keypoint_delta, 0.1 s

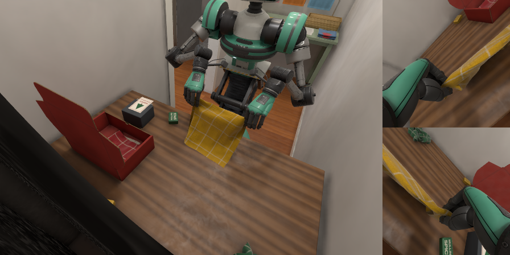R 42 530 692, -3 100 -9, -29 -10 -95, 0, tips 14 36 125, 21 50 125, 4 49 126, -12 47 122, -28 49 109. L 254 529 566, -6 100 -7, 70 10 71, 0, tips 14 -39 125, 22 -51 126, 3 -48 126, -13 -46 122, -28 -49 110. Base. Camera 694, 3 70 71, 100 -4 0

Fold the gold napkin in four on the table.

R511488521500501501500501500t501514495i500492497m500496498r500500500l500501500 L513488519501499501500499502t502487496i499507497m501505498r500500500
